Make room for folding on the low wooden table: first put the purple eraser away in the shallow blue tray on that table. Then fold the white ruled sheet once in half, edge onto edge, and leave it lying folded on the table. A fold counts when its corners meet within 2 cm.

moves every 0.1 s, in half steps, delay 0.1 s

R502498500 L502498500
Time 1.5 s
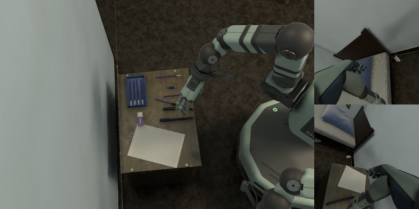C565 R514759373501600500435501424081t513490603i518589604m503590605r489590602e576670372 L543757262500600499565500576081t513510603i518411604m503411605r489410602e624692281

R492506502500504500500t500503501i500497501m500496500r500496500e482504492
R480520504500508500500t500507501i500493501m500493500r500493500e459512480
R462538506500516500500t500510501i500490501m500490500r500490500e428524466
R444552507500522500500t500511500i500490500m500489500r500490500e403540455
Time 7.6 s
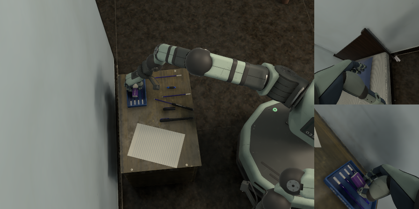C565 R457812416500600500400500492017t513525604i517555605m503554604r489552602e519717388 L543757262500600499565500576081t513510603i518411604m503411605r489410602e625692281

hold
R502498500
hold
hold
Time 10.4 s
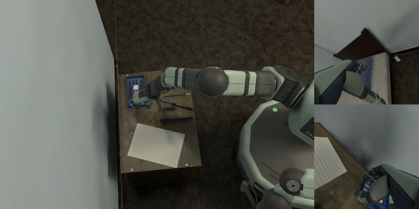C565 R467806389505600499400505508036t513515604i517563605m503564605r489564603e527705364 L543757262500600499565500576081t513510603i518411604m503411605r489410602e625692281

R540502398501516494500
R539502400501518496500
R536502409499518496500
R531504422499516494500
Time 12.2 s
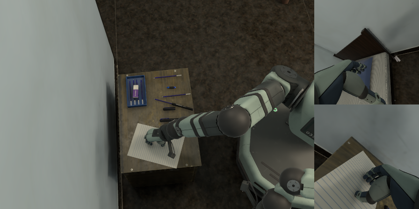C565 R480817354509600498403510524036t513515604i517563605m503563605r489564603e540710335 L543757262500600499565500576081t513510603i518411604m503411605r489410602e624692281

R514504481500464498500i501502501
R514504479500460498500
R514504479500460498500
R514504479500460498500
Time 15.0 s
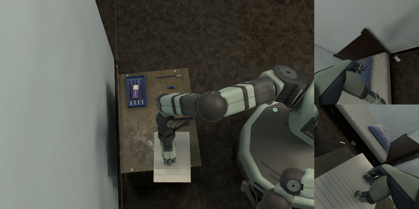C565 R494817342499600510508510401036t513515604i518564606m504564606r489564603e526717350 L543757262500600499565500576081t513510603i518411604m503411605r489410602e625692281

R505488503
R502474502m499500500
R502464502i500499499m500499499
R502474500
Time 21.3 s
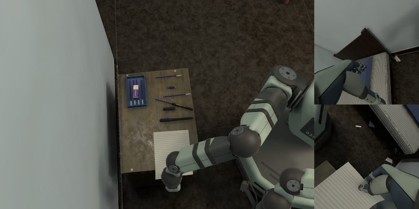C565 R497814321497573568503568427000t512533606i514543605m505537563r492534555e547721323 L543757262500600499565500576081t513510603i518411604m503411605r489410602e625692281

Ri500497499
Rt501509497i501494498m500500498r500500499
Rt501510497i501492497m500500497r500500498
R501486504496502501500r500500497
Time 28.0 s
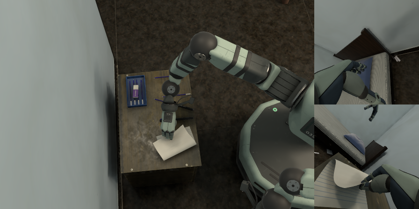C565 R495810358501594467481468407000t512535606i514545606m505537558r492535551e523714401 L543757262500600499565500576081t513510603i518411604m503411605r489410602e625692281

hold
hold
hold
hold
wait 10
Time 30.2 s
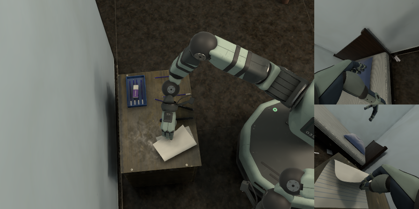C565 R495810358501594467481468407000t511536605i514545606m505537558r492535551e523714401 L543757262500600499565500576081t513510603i518411604m503411605r489410602e625692281

hold
hold
hold
hold
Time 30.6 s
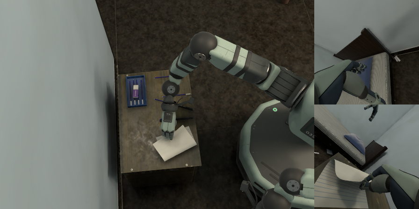C565 R495810358501594467481468407000t511536605i514545606m505537558r492535551e523714401 L543757262500600499565500576081t513510603i518411604m503411605r489410602e625692281

hold
hold
hold
hold
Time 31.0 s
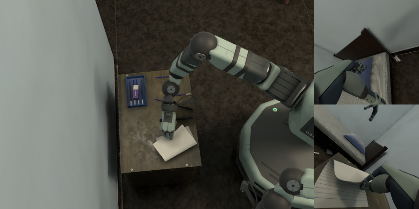C565 R495810358501594467481468407000t511536605i514545606m505537558r492535551e523714401 L543757262500600499565500576081t513510603i518411604m503411605r489410602e625692281

hold
hold
hold
hold
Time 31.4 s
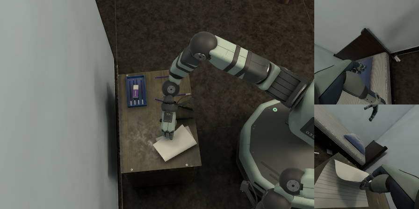C565 R495810358501594467481468407000t511536605i514545606m505537558r492535551e523714401 L543757262500600499565500576081t513510603i518411604m503411605r489410602e625692281

hold
hold
hold
hold
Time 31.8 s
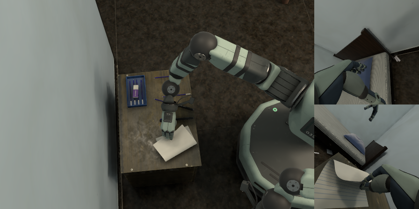C565 R495810358501594467481468407000t511536605i514545606m505537558r492535551e523714401 L543757262500600499565500576081t513510603i518411604m503411605r489410602e625692281

hold
hold
hold
hold
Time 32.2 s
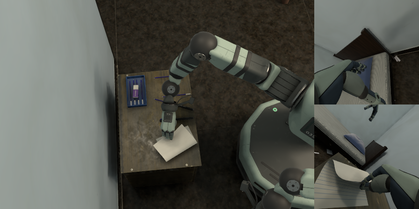C565 R495810358501594467481468407000t511536605i514545606m505537558r492535551e523714401 L543757262500600499565500576081t513510603i518411604m503411605r489410602e625692281

hold
hold
R509506504
R516514509
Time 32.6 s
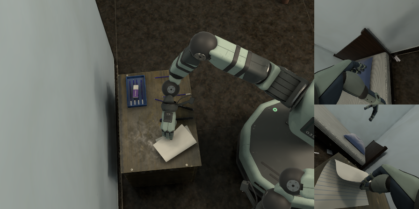C565 R495810358501594467481468407000t511536605i514545606m505537558r492535551e523714401 L543757262500600499565500576081t513510603i518411604m503411605r489410602e625692281

R519516510
R516514509
R511508506
hold
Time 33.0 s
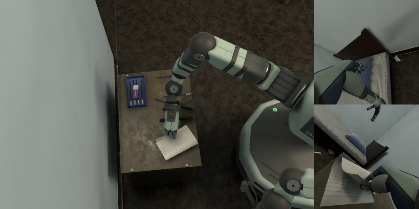C565 R499813360501594467481468407000t510536605i514545606m505537558r492535551e523716402 L543757262500600499565500576081t513510603i518411604m503411605r489410602e625692281

hold
hold
R506500511515486503500
R512502520532472506500t502504499i501495499
R508504519539464508500t502492501i499507501m500500502r500499502
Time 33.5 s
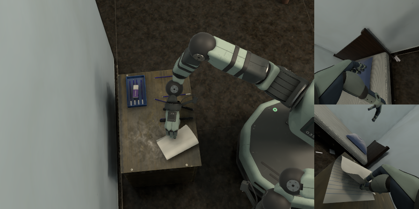C565 R499814361502596471485471405000t510536605i514545606m505537558r492535551e523716401 L543757262500600499565500576081t513510603i518411604m503411605r489410602e625692281

R500506510539460508500t502481500i499517500m500500504r500499504
R494508501539456508500t502479499i499519499m500500504
R492508493537454511500m500500502
R494508491535456511500m500500501
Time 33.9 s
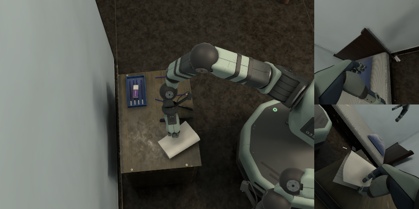C565 R499815365500600498514498401013t512522606i513558606m505537561r492534555e522710385 L543757262500600499565500576081t513510603i518411604m503411605r489410602e625692281

R496508491531462510500m500500501
R499504494520476506500t500499500
R500504500
Ri500503501
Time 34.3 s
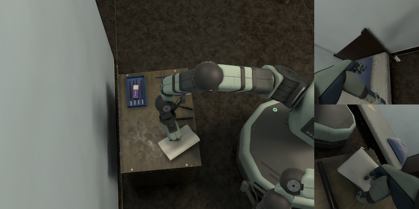C565 R498816364492598518539520410023t512514605i513562605m505537562r492534555e524708369 L543757262500600500565500576081t513510603i518411604m503411605r489410602e625692281

hold
R500504502502500502500t500503500i500501501
R504504499511500506500t500506500i500497501
R505502495522502510500t500509500i500493501
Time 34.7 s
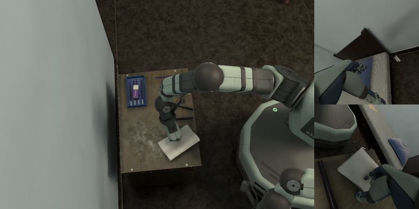C565 R498816364491598518540520411023t512514605i513562605m505537562r492534555e524708368 L543757262500600499565500576081t513510603i518411604m503411605r489410602e624692281

R505502493524502509500t500511500i500491500
R505504495520502508500t500509500
R505502497511502506500t500505499i500495499m500500499r500500499
R505500495t500504498i500496499m500500497r500500498
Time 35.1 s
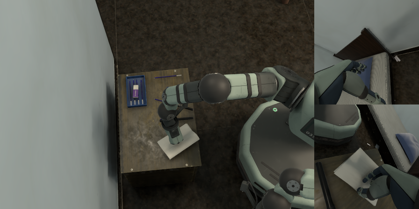C565 R498816362486594532539535415007t512525605i513552605m505537562r492534555e528706358 L543757262500600499565500576081t513510603i518411604m503411605r489410602e624692281

R503502495498502500500t500503499r500500497
R503502495496502499500i500498500m500500497
R504500497491500498500t500499501i500501501m500500502r500500502
R502500498489500494500i499503501
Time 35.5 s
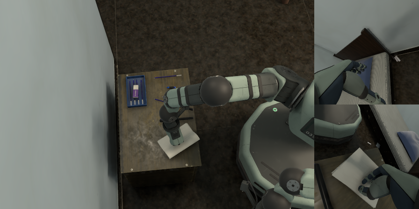C565 R499817362485593533538536415000t513529603i514548604m505537559r492534553e528706357 L543757262500600499565500576081t513510603i518411604m503411605r489410602e625692281

R500500500482500492500t500502500i500499500m500500501r500500501
R502502500476500491500m500500498r500501498
R500502502471500488500t500503499r500500498
R499502504470500486500t500502499m500500498r500500498
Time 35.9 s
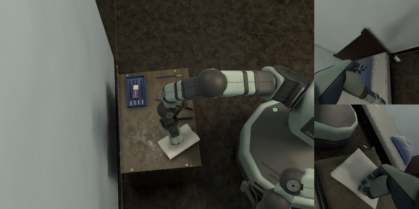C565 R499817361490597521539523411000t513530604i514545604m505537560r492534554e525708365 L543757262500600499565500576081t513510603i518411604m503411605r489410602e625692281

R499502506469500486500m500500498r500500498
R500502508466500485500t500501500
R498502509464500485500
R498504509462500483500
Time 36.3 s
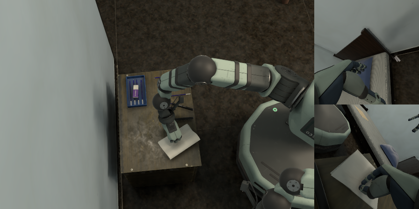C565 R499818361501600498540498409000t513532603i514545604m506537558r492534551e520715381 L543757262500600499565500576081t513510603i518411604m503411605r489410602e625692281

R500504508462500483500
R500504508466500485500
R501504506478500490500
hold
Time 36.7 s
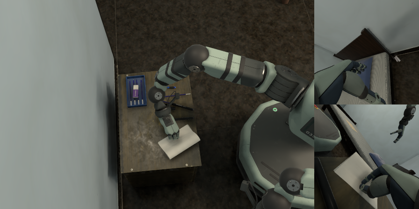C565 R499817361512595472539470413000t513534603i514546604m506537558r492534551e519728400 L543757262500600499565500576081t513510603i518411604m503411605r489410602e625692281

R502502502i500499500
R502502500
hold
Rt500498501
R504502499
R507500492t500495501i500502500m500500501r500500501
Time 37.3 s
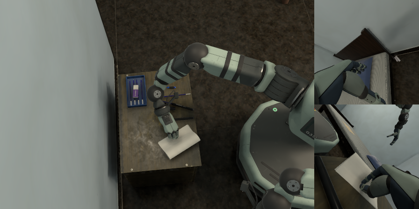C565 R499817362514594468538466414000t513535602i514546604m506537558r492534551e519731403 L543757262500600499565500576081t513510603i518411604m503411605r489410602e625692281

R508496488t500490502i499507501m500500502r500500503
R506496491t500487502i499511501r500500504
Rt500488502m500500502
Rt500489501m500500502
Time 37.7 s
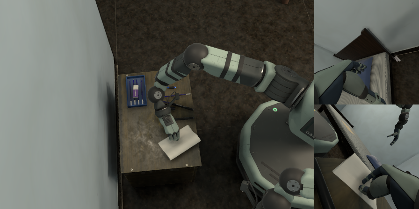C565 R500817360514594468538466414002t513530603i513552605m506537559r492534554e519730401 L543757262500600499565500576081t513510603i518411604m503411605r489410602e625692281

Rt500489501
R502502500t500489502m500500502
R505500495t500485502i500503500
R508498488t500480501i500507500
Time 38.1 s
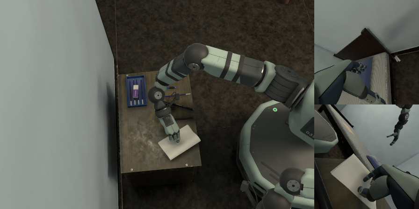C565 R500816360514594468538465414008t513526603i513557605m506537561r492534555e519729401 L543757262500600499565500576081t513510603i518411604m503411605r489410602e625692281

Rt500477500i500508500
Rt500479499i500506500
Rt500481500
Rt500483500
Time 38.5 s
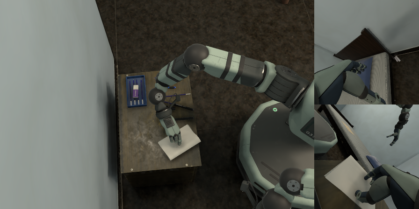C565 R500815358513594468539465414023t513515603i513565605m506537562r492534555e519728400 L543757262500600499565500576081t513510603i518411604m503411605r489410602e625692281

Rt499495501i500496500
R504506499m500500499
R509504492t499494501i500501500
R509500486t500491501i500510500m499500500
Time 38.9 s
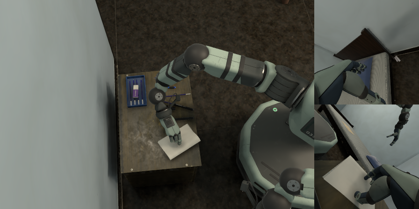C565 R500815358513594469538466414024t513513604i513563605m506537562r492534555e519727399 L543757262500600499565500576081t513510603i518411604m503411605r489410602e624692281

R508502490t500491500i500514500m500500501
Rt500493500m500500501
Rt500494500
Rt500493500
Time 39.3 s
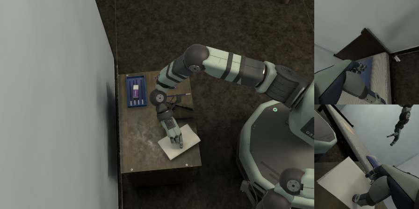C565 R501815356513594469539466414037t513506604i513575606m505537562r492534555e518726398 L543757262500600499565500576081t513510603i518411604m503411605r489410602e624692281

hold
R504508499506500501500t499493500
R505512495515500505500t499492500
R507514492524502509500t499492499
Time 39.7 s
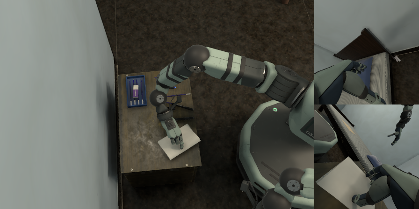C565 R501815355512595472539469413039t513505605i513576605m505537563r492534555e518725396 L543757262500600499565500576081t513510603i518411604m503411605r489410602e625692281

R505516493527502513500t499492499
R505516497527500513500t499495499i500499500
R504514499527500511500t500502500i500495500m500500498r500500499
R502512500522500508500t500503500m500500497r500500498
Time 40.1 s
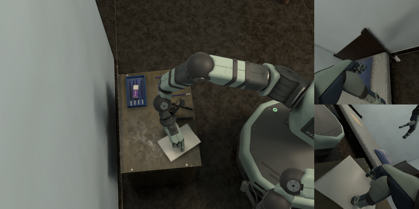C565 R502817355503600491541490409041t513502605i513576605m505537563r492534555e519716383 L543757262500600499565500576081t513510603i518411604m503411605r489410602e624692281

R502510500518500507500t500504500i500496500
R502508502511500506500m500500498r500500498
Ri500498500
Rt500502500
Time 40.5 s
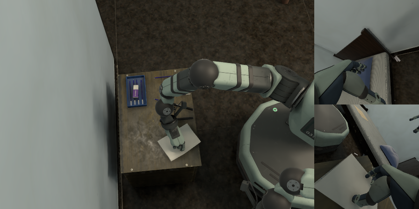C565 R502817355499600501541502409036t513506604i512572605m505537559r492534553e521712374 L543757262500600499565500576081t513510603i518411604m503411605r489410602e624692281

hold
Rm500500501r500500501
R496506501i500498500
R485504497
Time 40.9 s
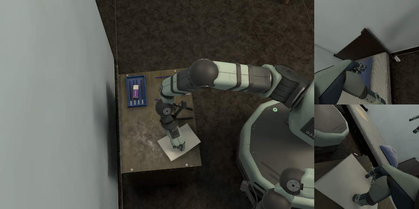C565 R502817355499600501541501409034t513507604i512572605m505537559r492534553e521712374 L543757262500600499565500576081t513510603i518411604m503411605r489410602e624692281

R476504493m500500501
R474504491r500500501
R474504493i500498500
R474504493t500501500
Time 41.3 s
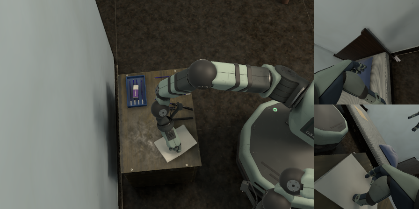C565 R497817353499600501541501409034t513507604i513571605m505537560r492534554e520714375 L543757262500600499565500576081t513510603i518411604m503411605r489410602e624692281

R480502494
Rm500500501
hold
hold
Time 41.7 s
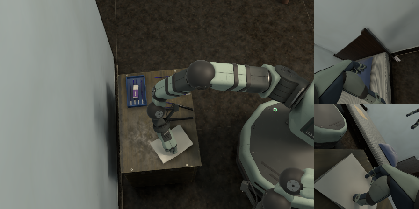C565 R494817352499600501541501409033t513508604i513570605m505537561r492534554e520716376 L543757262500600499565500576081t513510603i518411604m503411605r489410602e625692281

R500500502489502494500
R500496502475504489500t500499500i499500500
R497492505469510488500t500496500i499505500r500500501
R493494504471518490500t500493500i500509500m500500501
